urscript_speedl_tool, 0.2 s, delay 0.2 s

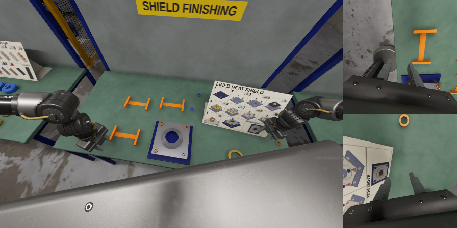R 549 679 276, 0 100 0, 17 0 -98, 50. L -329 581 190, 0 100 0, 42 0 91, 42. Base. Head -10 58. Camera 773, 0 85 53, 100 0 0

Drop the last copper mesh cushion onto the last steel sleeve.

speedl(in_tool([0.217, 0.071, 0.018, -0.01, 0.01, 0.00]), a=5) # right
rq_move(139) # right
speedl(in_tool([0.000, 0.000, 0.000, 0.00, 0.00, 0.00]), a=5) # left
rq_move(159) # left
set_base([0.000, 0.000, 0.00])
set_head([0.00, 0.00])
